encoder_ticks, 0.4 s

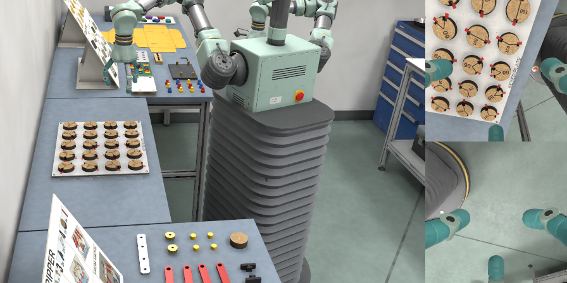R joints 116 49 -108 117 -106 101 -73, 432 -238 179, 0 0 -100, 27 -96 0, 59, tips 0 -38 147, 33 19 147, -33 19 146. L joints 125 -9 97 124 -95 -84 29, 291 449 226, 0 0 -100, 39 -92 0, 96, tips 0 57 147, 48 -28 147, -48 -28 147. Torso joints 328. Base. Camera -1297 1137 932, 73 -50 -47, -53 -84 8
3364,2607,819,3374,841,3203,1216,59,0,-38,147,33,19,147,-33,19,146,3472,1940,3151,3460,969,1087,2383,96,0,57,147,48,-28,147,-48,-28,147,328,0,0,2048

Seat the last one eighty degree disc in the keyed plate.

3364,2607,819,3374,841,3203,1216,59,0,-38,147,32,19,146,-32,19,146,3473,1940,3151,3456,969,1085,2387,142,0,80,147,71,-41,147,-71,-41,147,328,0,0,2048
